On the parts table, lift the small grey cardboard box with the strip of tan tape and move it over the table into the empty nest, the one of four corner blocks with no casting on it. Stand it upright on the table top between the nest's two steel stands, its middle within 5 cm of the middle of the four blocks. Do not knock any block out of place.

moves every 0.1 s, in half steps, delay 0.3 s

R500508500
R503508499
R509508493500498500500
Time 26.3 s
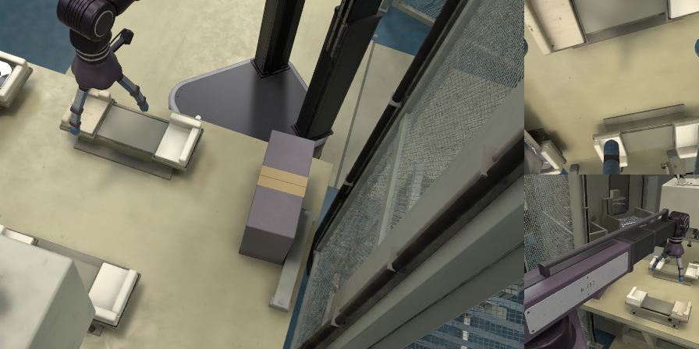C561 R452740416500600500547500412142t500418647i571541647m429541647e465679438

R523508485500494500500
R542508473500488500500
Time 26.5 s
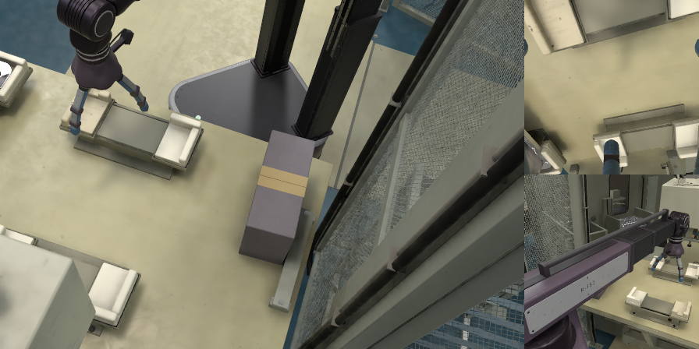C561 R452740416500600500547500412142t500418647i571541647m429541647e465679438

R563508461500482500500
R584508450500476500500
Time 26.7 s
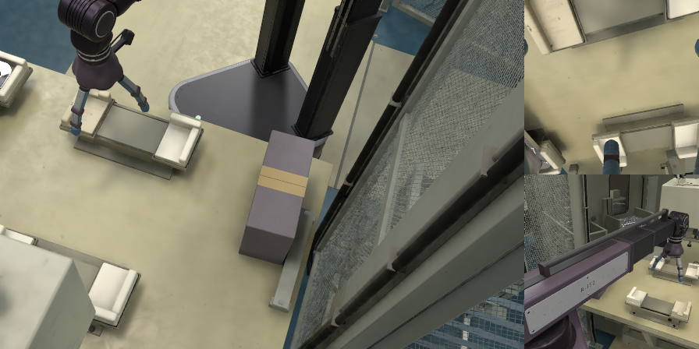C561 R454740415500600500548500412142t500418647i571541647m429541647e466679437

R603508444500472500500
R621508437500468500500
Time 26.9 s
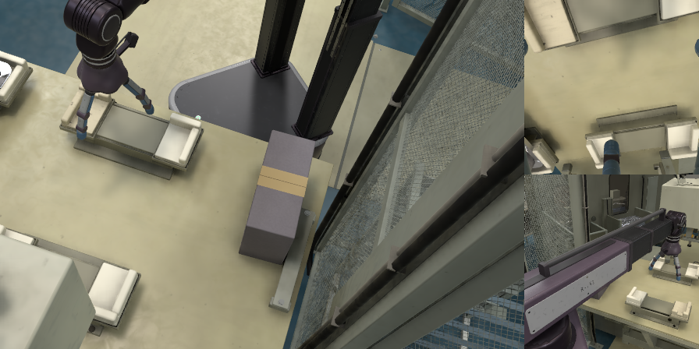C561 R456740414500600500551500414142t500418647i571541647m429541647e468679436

R636508436500464500500
R649508435500460500500
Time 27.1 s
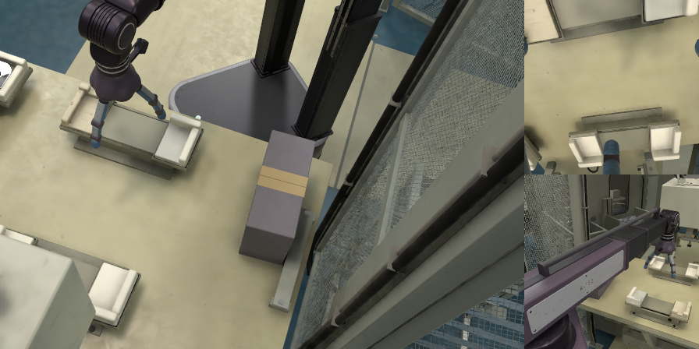C561 R466740408500600500558500419142t500418647i571541647m429541647e477679430

R660508439499458497500
R670508442499458497500
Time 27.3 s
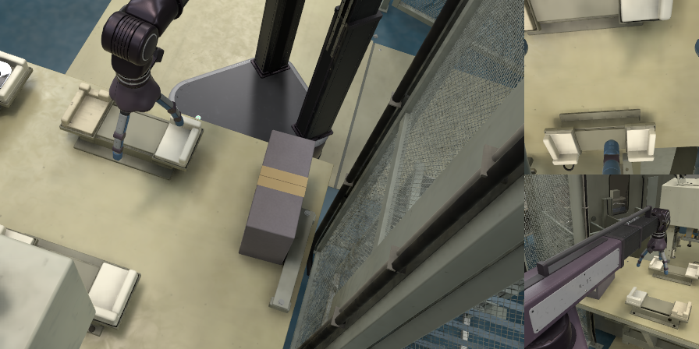C561 R476740403499600500566501425142t500418647i571541647m429541647e486679426

R673508450499458497500
R673508456500458500500
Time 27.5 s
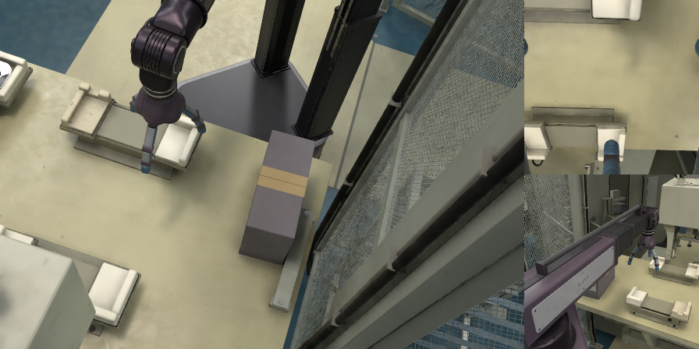C561 R489740397499600500575501433142t500418647i571541647m429541647e497679421

R668508465500460500500
R658508474500462500500
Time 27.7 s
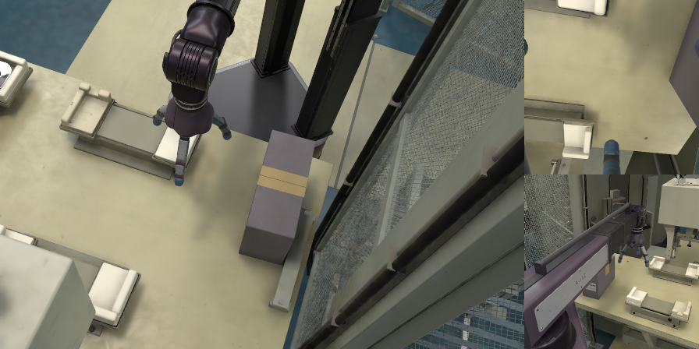C561 R504740393500600500582500443142t500418647i571541647m429541647e509679417

R647508481501466498500
R632508488501468498500
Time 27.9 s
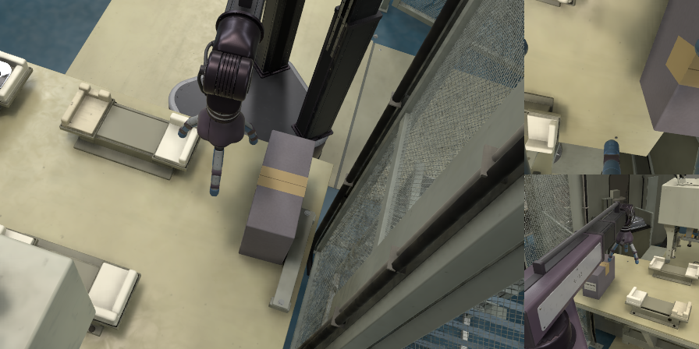C561 R515740390499600500587501451142t500418647i571541647m429541647e515679415

R613508492501474498500
R592508497498478499500
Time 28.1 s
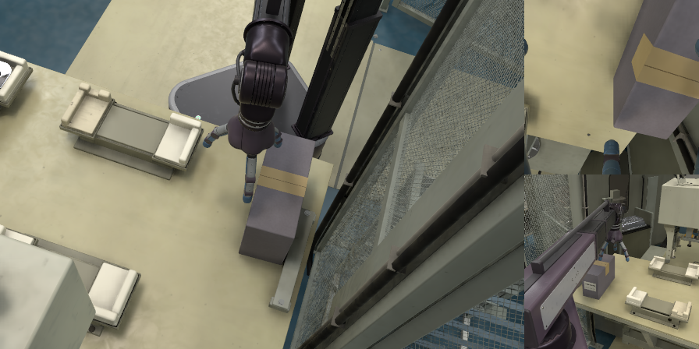C561 R531740388499600500593501463142t500418647i571541647m429541647e533679412

R568508499498484499500
R545508499
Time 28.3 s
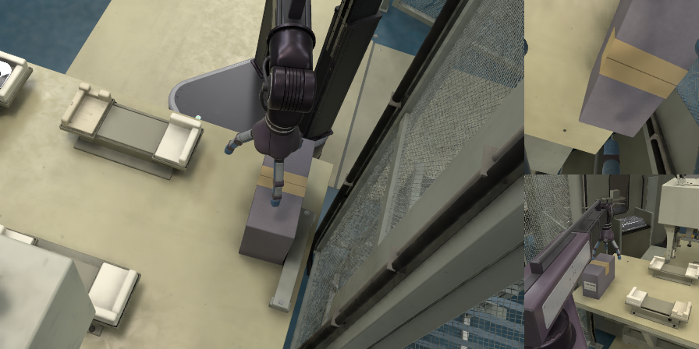C561 R541740387499600501596501471142t500418647i571541647m429541647e541679411

R522508499501494498500
hold
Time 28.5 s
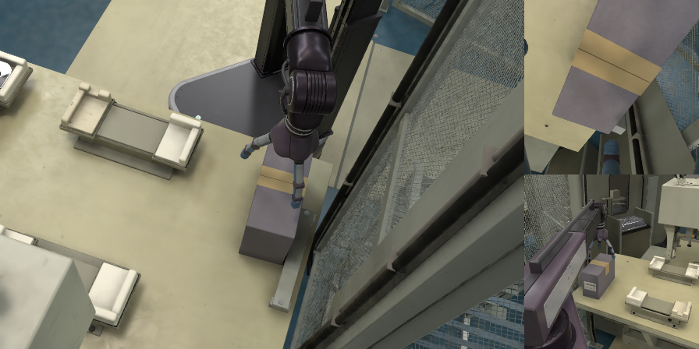C561 R546740387499600500597501475142t500418647i571541647m429541647e545679411

R502508501
hold
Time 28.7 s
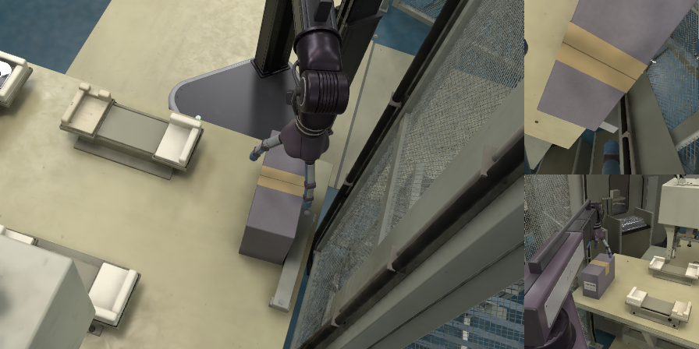C561 R550740386499600500598501478142t500418647i571541647m429541647e549679411

hold
hold
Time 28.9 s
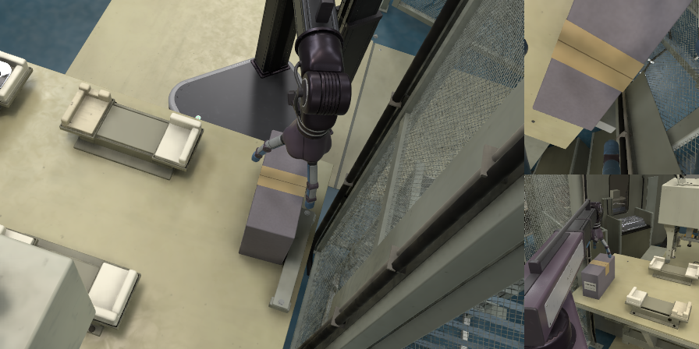C561 R551740386500600500598500479142t500418647i571541647m429541647e549679411

hold
Rt500496498i504502498m496502498
Rt500487492i512507493m488507493
Rt500479486i519511487m481511487
Rt500477483i520512484m480512484
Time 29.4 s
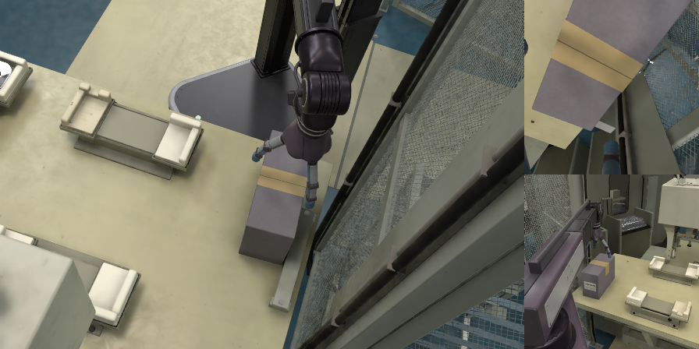C561 R551740386500600500598500479142t500417646i571541646m429541646e549679411

Ri515509487m485509487
Rt500493493
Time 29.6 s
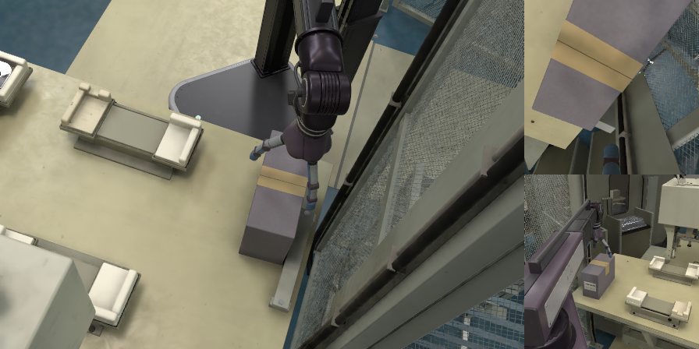C561 R551740386500600500598500479142t500410642i578545643m422545643e549679411

hold
hold
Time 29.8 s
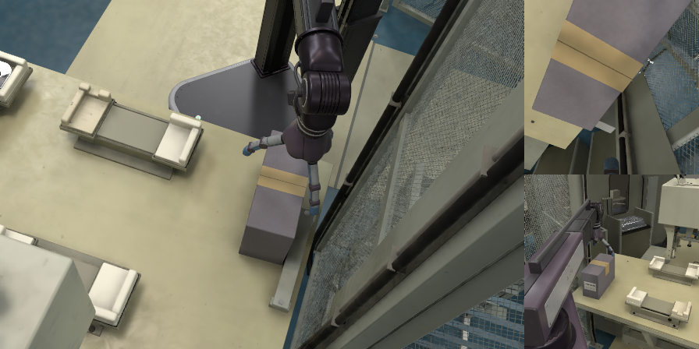C561 R551740386500600500598500478142t500394631i590552634m410552634e549679411

hold
R500516500e500508500
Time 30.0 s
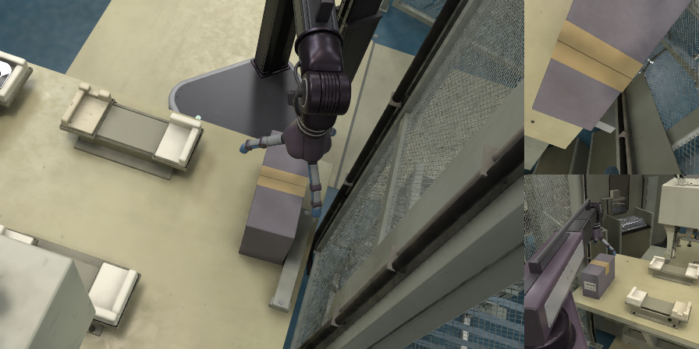C561 R551740386500600500598500478142t500391627i595555629m405555629e549679411

R500532500e500524500
R500552500e500542500
R500568500e500554500
R500578500e500558500
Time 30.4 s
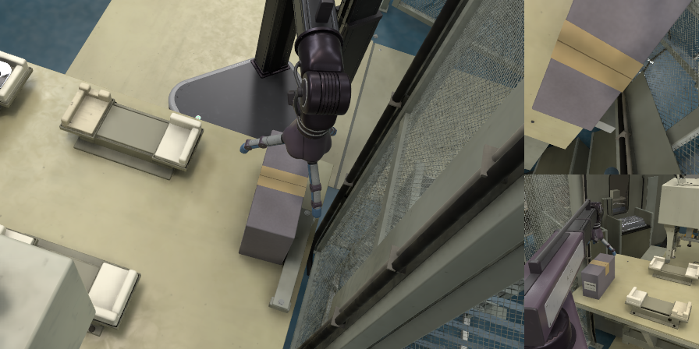C561 R551741386500600500598500478142t500391627i595555629m405555629e549681411

R500578500e499558502
R499576502e499558502
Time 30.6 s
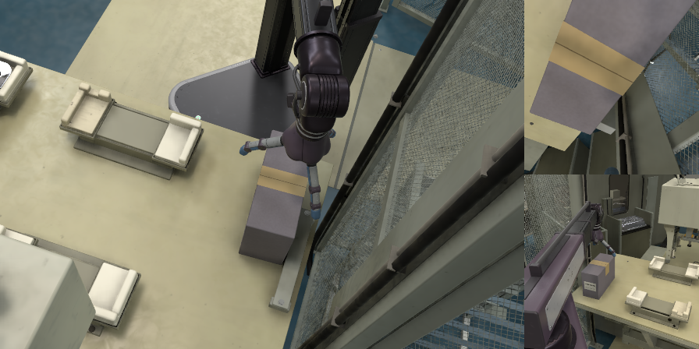C561 R551744386500600500598500478142t500391627i595555629m405555629e549685411

R500566500e499558502
R500550500e500542500
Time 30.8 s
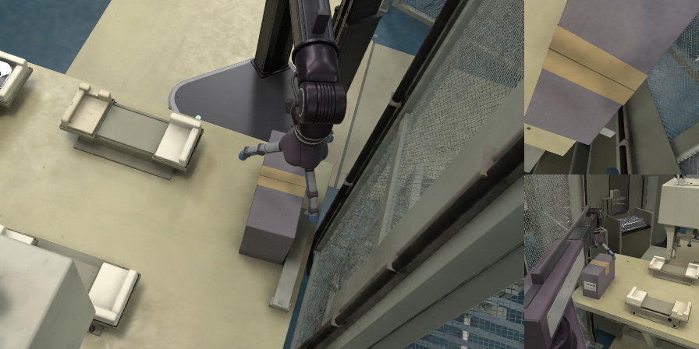C561 R551748386500600500598500478142t500391627i595555629m405555629e549687411

hold
hold
